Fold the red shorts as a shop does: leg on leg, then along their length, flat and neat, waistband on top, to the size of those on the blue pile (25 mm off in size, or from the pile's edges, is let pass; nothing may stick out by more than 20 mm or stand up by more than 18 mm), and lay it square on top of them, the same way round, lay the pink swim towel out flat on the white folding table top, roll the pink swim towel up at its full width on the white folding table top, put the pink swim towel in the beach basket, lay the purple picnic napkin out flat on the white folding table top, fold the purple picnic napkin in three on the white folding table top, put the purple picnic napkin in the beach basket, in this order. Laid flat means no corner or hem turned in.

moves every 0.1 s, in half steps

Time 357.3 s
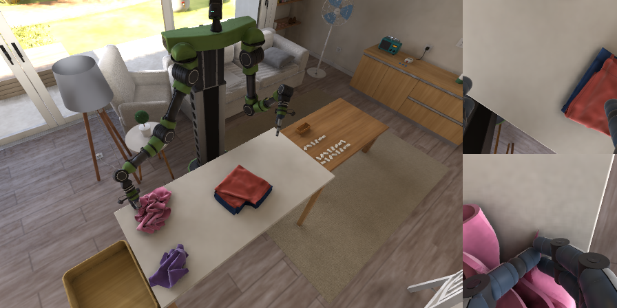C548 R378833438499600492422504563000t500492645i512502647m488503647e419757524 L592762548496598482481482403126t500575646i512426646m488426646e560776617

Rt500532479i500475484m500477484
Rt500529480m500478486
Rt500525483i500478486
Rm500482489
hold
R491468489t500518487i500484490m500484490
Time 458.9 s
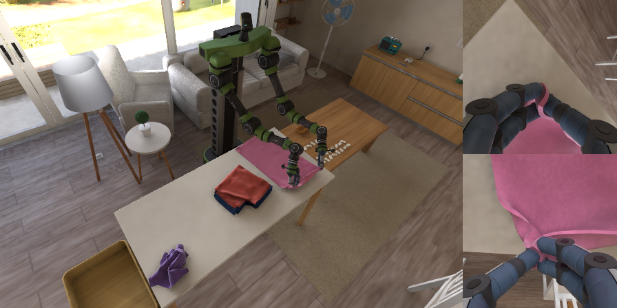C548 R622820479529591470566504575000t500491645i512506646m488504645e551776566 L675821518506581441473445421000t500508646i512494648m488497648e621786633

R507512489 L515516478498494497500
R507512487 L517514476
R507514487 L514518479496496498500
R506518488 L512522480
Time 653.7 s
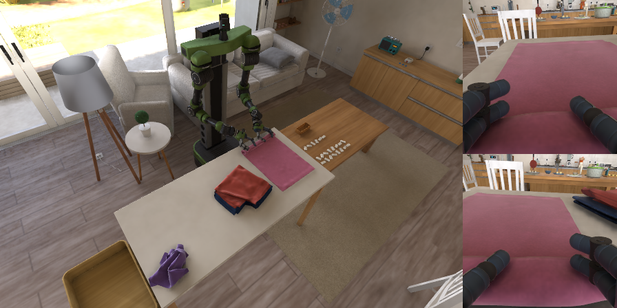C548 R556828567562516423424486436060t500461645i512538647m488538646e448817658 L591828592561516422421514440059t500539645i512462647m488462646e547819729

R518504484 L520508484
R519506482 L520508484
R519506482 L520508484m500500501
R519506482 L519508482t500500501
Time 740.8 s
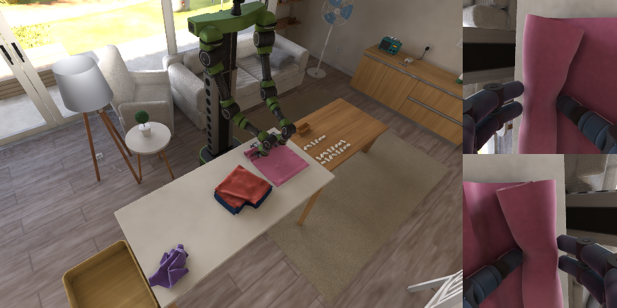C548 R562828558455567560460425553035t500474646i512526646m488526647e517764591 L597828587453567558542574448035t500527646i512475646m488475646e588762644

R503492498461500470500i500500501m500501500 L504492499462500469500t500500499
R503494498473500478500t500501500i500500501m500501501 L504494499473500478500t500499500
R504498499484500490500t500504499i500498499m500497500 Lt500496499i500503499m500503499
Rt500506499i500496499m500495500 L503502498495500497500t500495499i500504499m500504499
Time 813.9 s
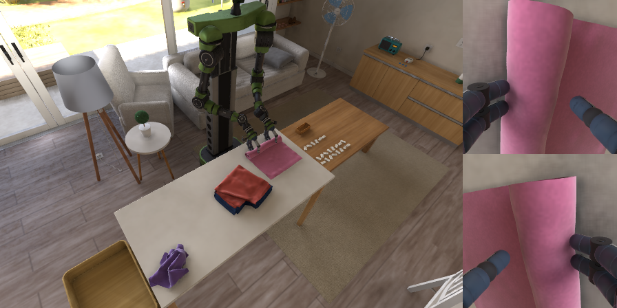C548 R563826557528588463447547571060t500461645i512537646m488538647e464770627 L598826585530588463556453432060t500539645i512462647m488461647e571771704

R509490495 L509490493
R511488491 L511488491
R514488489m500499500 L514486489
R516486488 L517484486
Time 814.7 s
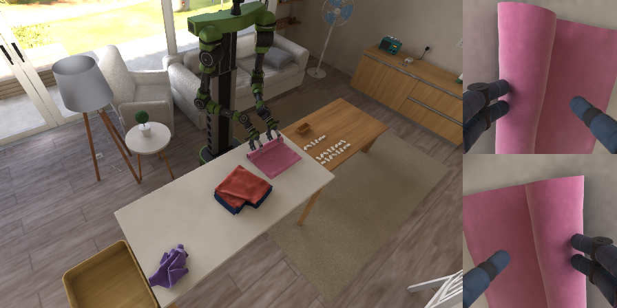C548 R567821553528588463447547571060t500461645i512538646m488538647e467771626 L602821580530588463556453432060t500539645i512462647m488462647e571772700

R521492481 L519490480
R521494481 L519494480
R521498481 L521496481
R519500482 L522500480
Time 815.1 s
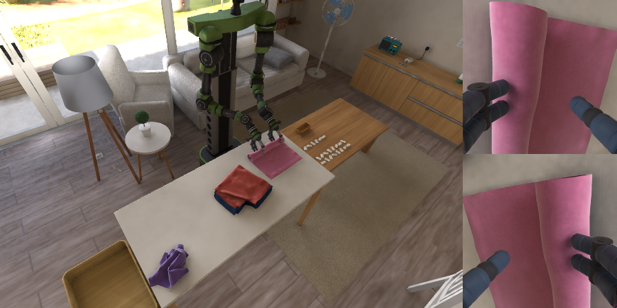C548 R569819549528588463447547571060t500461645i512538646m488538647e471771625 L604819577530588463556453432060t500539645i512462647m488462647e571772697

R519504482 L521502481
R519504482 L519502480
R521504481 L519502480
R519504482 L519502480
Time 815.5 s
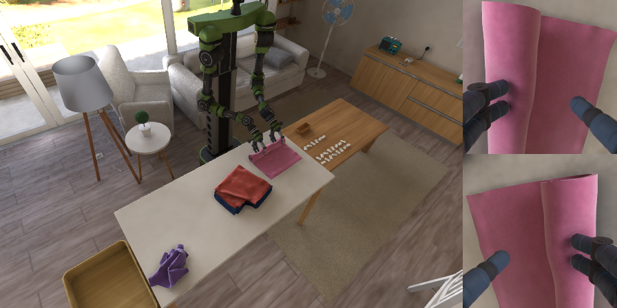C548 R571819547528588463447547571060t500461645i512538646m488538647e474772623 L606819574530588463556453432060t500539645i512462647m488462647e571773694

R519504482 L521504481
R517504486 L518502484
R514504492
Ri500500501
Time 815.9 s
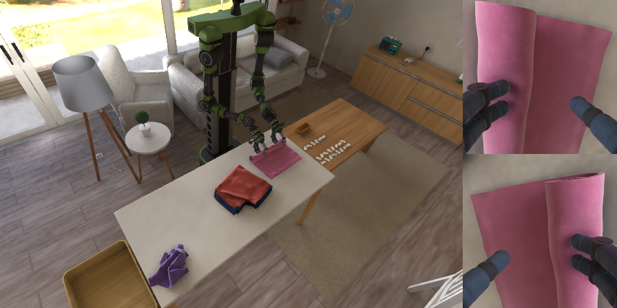C548 R574819544528588463447547571060t500461645i512538646m488538647e477772622 L609819572530588463556453432060t500539645i512462647m488462647e571773691

L506504498
hold
Rm500500499
L503502500
L498494507
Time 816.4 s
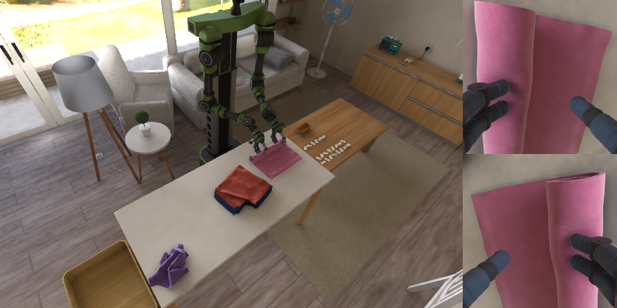C548 R574819544528588463447547571059t500461645i512538647m488538646e477772622 L609819571530588463556453432060t500539645i512462647m488462647e571773690

L493486513
L486494521
L483510526
Rm500501501 L483534526
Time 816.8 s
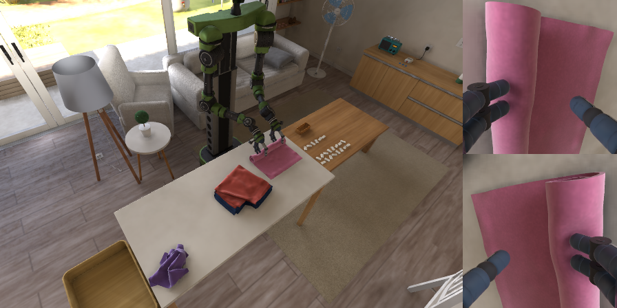C548 R574819544528588463447547571060t500461645i512538647m488538646e477772622 L606818575530588463556453432060t500539645i512462647m488462647e571773694

Ri500501500 L486554521
Ri500501499 L496562508
R501504502 L505558496
R498496507m500499500 L509542493m500499500
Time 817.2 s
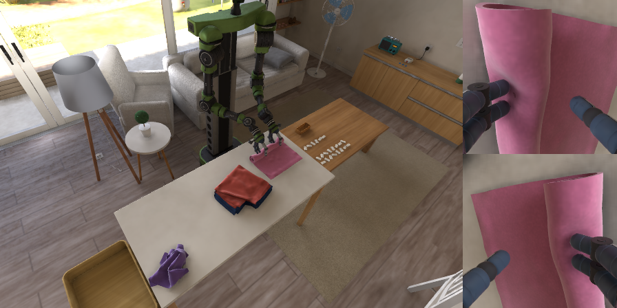C548 R574819544528588463447547571060t500461645i512538646m488539647e477772622 L605826576530588463556453432059t500539645i512463646m488463646e571772695

R493488513
R487494523
R485512527
R485538527i500499501 Li500497501m500496501
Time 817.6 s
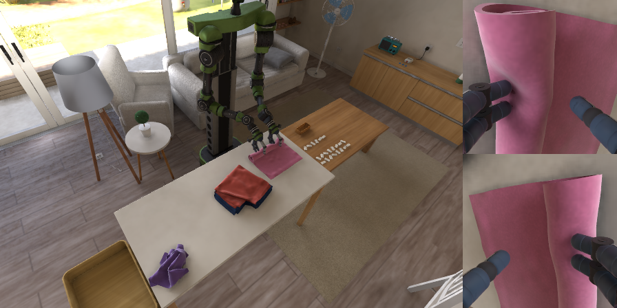C548 R571818547528588463447547571060t500461645i512539646m488539647e474772623 L605827576530588464556453431058t500539645i512464646m488465646e571773694

R489554521 Li500496501
R496564511 Lm500495502
R506562501 Lm500494502
R509544495i500501500 Li500495502
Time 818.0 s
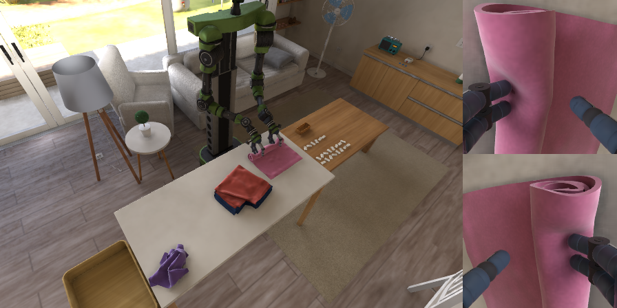C548 R570825549529588463447547571058t500461645i512536647m488537646e473772624 L605827576530588464556453431058t500539645i512464646m488464646e571773694

R508530497 Lm500494502
Ri500505501 Li500495502m500493502
Ri500507501m500504501 Li500494501m500493501
Ri500509501m500506501 Li500494501
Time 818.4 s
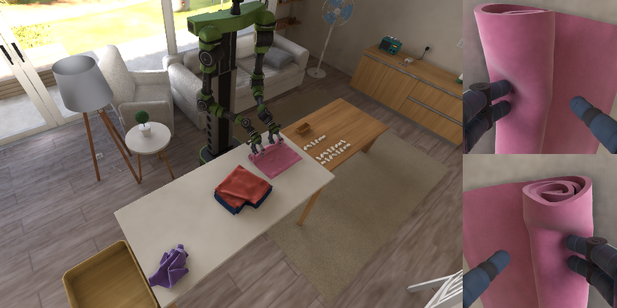C548 R570827549528589463446546571055t500461645i512532645m488534645e474772623 L605827576530588463556453431058t500539645i512463647m488464647e571773694

Ri500510502m500507502 Lm500492501
R505514496i500511502m500508502 L507512499i500494501
R506508495i500512502m500508502 L509506498i500493501m500492501
R507502492i500513502m500509502 L509502495
R508500491i500513502 L511498494m500492501
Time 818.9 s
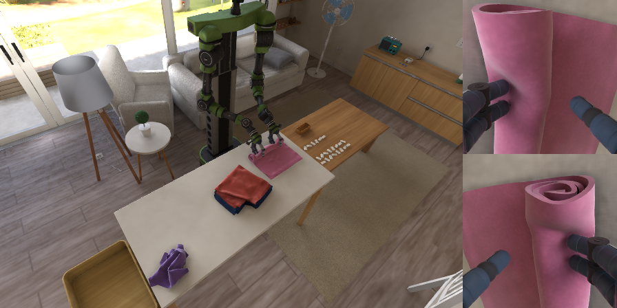C548 R570826549528589464446546571058t500461645i512535646m488537646e474772623 L605826576529588464556453431060t500539645i512461647m488462647e571773694

R510498490i500513502m500508502 L511494494m500493500
R508496491m500506501 L511492494
R510494490 L514490492i500498500m500497500
R513492487m500501500 L516488488i500500499m500499500
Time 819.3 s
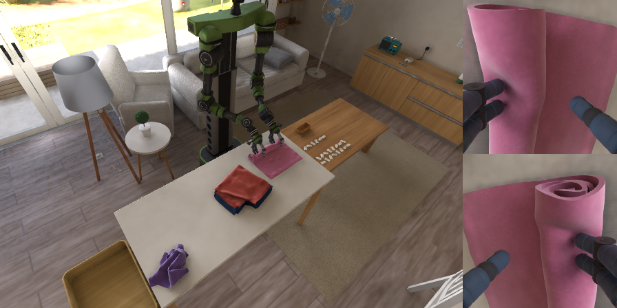C548 R571824547528589464447546571065t500461645i512543647m488544648e475772623 L606824575530588464556453431065t500539645i512457647m488456647e571773693

R516488485i500504500m500499500 L518486484i500502499m500501500
R518486484i500501500m500496500 L516484482i500503500m500502500
R518486484i500499500m500495500 L516484482i500503500m500504500
R519488482i500497499m500494499 L519486482i500503500m500505500
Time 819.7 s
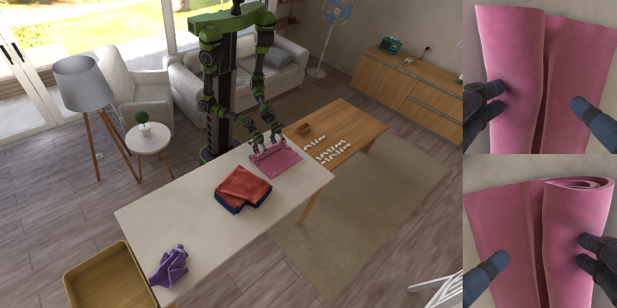C548 R573821544528589463447546571066t500461645i512545648m488543648e477772622 L608821572530588463556453432064t500539645i512459647m488458647e571773691

R521488481i500496499m500495499 L519488482i500503500
R521490481i500494499 L521490481
R519494480 L521492478
R519498480i500496500 L521496478
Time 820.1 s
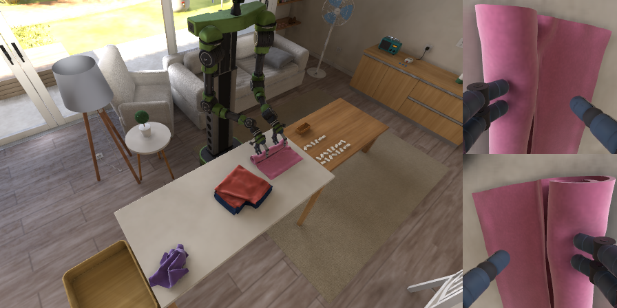C548 R576819541528588463447547571061t500461645i512540646m488538647e480773620 L611819569530588463556453432061t500539645i512461647m488461647e572773688

R521500478 L521500478
R521502481 L521502478
R521504481 L521502478
R521504481 L521504478
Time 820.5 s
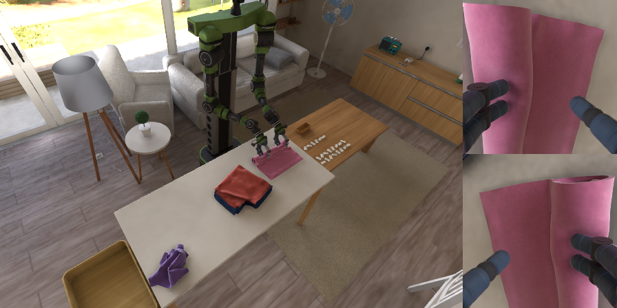C548 R579818538528588463447547571060t500461645i512538647m488538647e484773618 L614818565530588463556453432061t500539645i512462647m488461647e572773684

R521506481 L521504478
R521506481 L519504480
R519504482 L518504484m500501499
hold
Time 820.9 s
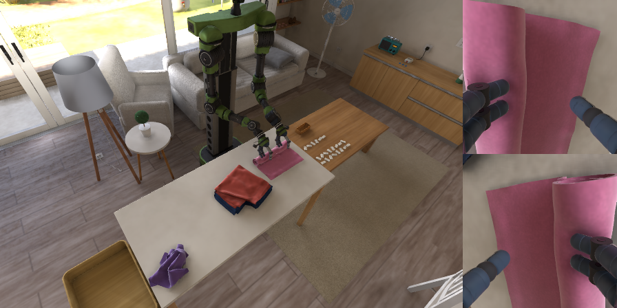C548 R581818534528588463447547571060t500461645i512538647m488538646e487773616 L616819562530588463556453432060t500539645i512462647m488461647e573773680

Lm500501499
hold
hold
R499492508 Lm500500501
R491482517m500501500
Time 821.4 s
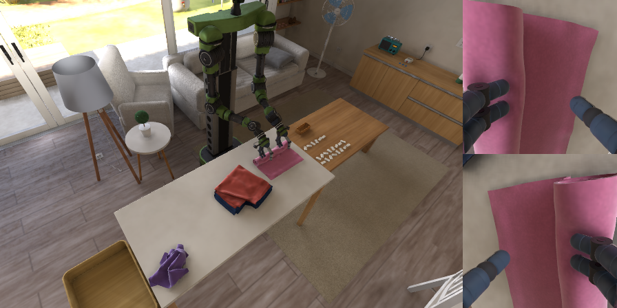C548 R582818534528588463447547571060t500461645i512538647m488538646e487773616 L617818562530588463556453432060t500539645i512462647m488462646e573773679

R478488533
R469508545
R469540542
R479564532
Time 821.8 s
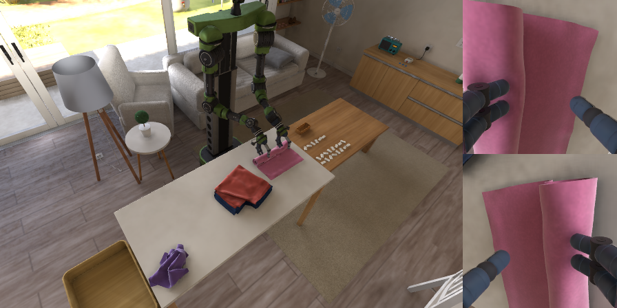C548 R578816539528588463447547571060t500461645i512538647m488538646e482773619 L617818562530588463556453432060t500539645i512462647m488462647e573773680

R494574515
R504568502 L503502500
R509546495 L498490507
R508526497 L491480515
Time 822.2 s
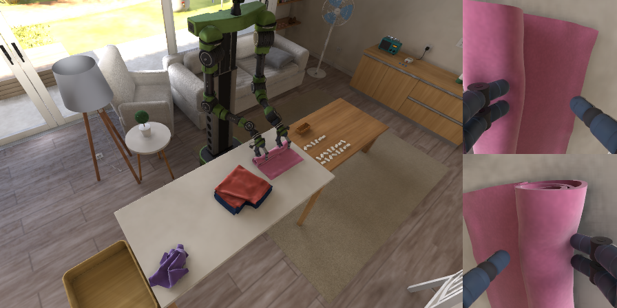C548 R576827541528588463447547571060t500461645i512538647m488538646e481773619 L617818562530588463556453432060t500539645i512462647m488462647e573773680

Rm500499500 L480488529
L469506542
L471538541
L480562529
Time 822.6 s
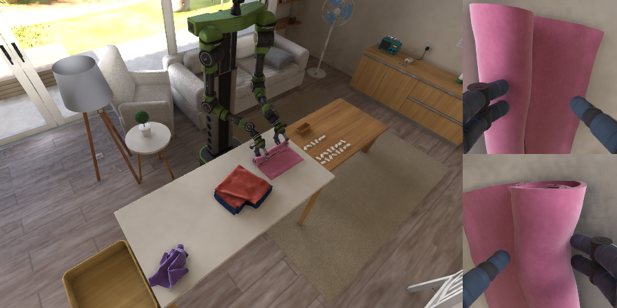C548 R576828541528588463447547571060t500461645i512538647m488538646e482773619 L612817567530588463556453432060t500539645i512462647m488462647e572773686

L494572512
L503564498
L506544495
L508528497m500499500
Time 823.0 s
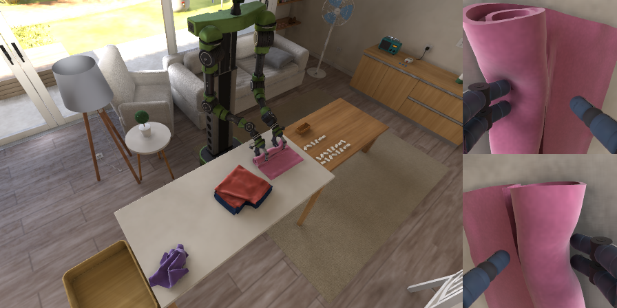C548 R576828541528588463447547571060t500461645i512538647m488538646e482773619 L611826568530588463556453432058t500539645i512464646m488465646e572773686

Li500498500m500497500
Lm500495501
Li500496501m500494501
L507516499i500495502m500492502
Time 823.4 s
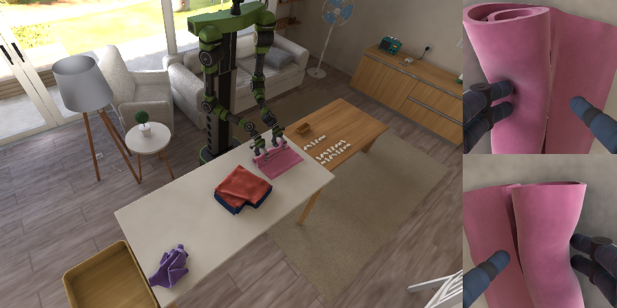C548 R576828541528588463447547571060t500461645i512538647m488538646e482773619 L611827568529588464556453431056t500539645i512465645m488466645e572773686

Li500494502
Li500494502m500491502
R504506499 L506516501498500501500i500493502m500491502
Lm500490502
Li500493502m500490502
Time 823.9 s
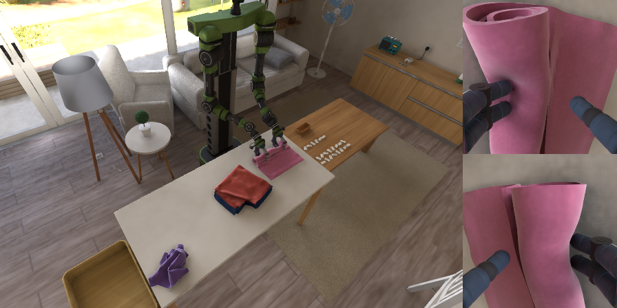C548 R576828541528588463447547571060t500461645i512538647m488538646e482773619 L611826568529588463556453431058t500539645i512464646m488465646e572773686

Li500492502m500490502
L506518501i500492501m500489501
Li500492501m500489501
hold
R506504501 L506516501i500491501m500489501
R507498499 L507510499
R509492498 L509504498m500489501
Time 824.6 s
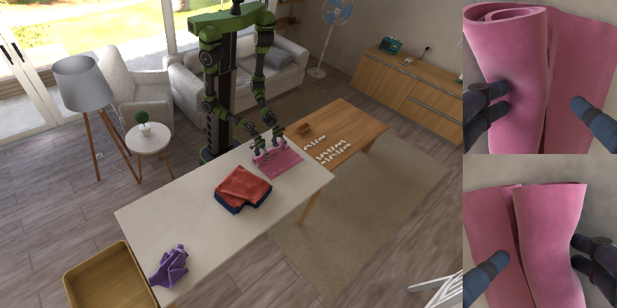C548 R576827540528588463447547571060t500461645i512538647m488538646e482773619 L611826568529589463556453431060t500539645i512462647m488462646e572773685

R509488495 L512500496
R511486494 L511496494m500490501
R509484493 L511492494m500492501
R512484493 L512490493m500495501
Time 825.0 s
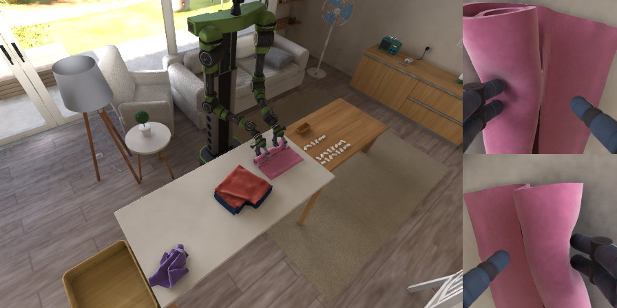C548 R577824539528588463447547571060t500461645i512538647m488538646e482773619 L612824567529589463556453431066t500539645i512456647m488455647e572773685

R514484489 L514486489i500499500m500497501
R517484486 L516484485i500501500m500500501
R517484486 L518482484i500503500m500502500
R518484484 L519482482i500505500m500504499
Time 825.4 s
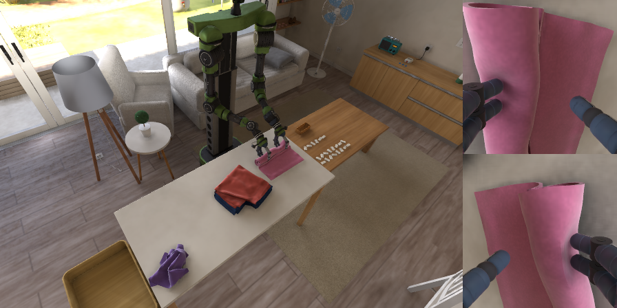C548 R579821537528588463447547571060t500461645i512538647m488538646e484773618 L614821565529588463556453432066t500539645i512456647m488455648e572773683

R518486484 L519484482i500505500m500506499
R519488482 L519488480i500505499m500506499
R521490481 L519490480
R521494481 L521492478
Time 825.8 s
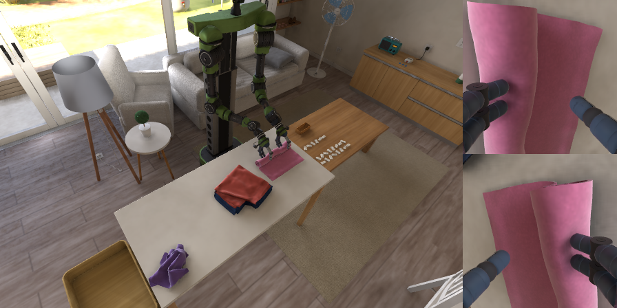C548 R582818534528588463447547571060t500461645i512538647m488538646e487773616 L617819562529588463556453432061t500539645i512461646m488461647e573773680

R521496478 L522494480
R519500480 L522500480
R519502480 L519502480m500501500
R521504481 L519504480
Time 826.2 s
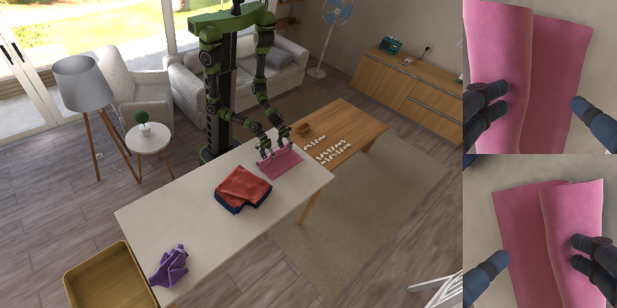C548 R584818531528588463447547571060t500461645i512538647m488538646e490773614 L619818559529588463556453432060t500539645i512462646m488461647e574772676

R522502480 L519504480
R521504481 L519502480
R522504480 L521502478
R519504482 L518502484
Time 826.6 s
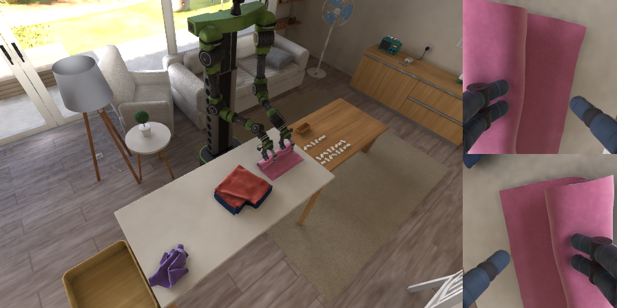C548 R587817527528588463447547571060t500461645i512538647m488538646e494772611 L622818555529588463556453432060t500539645i512462646m488462647e576772673

hold
hold
L504504499
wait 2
L498490507
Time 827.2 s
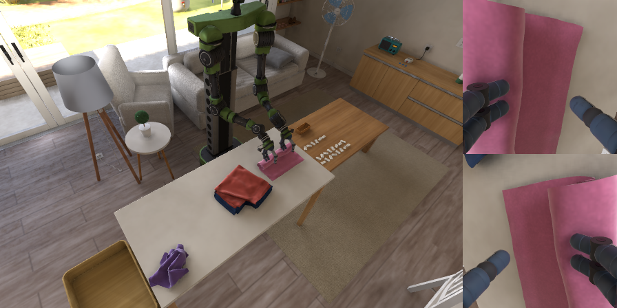C548 R588817526528588463447547571060t500461645i512538647m488538646e495772610 L623818554529588463556453432060t500539645i512462646m488462647e576772671

L490482516
L474488535
L464508551
L466542550
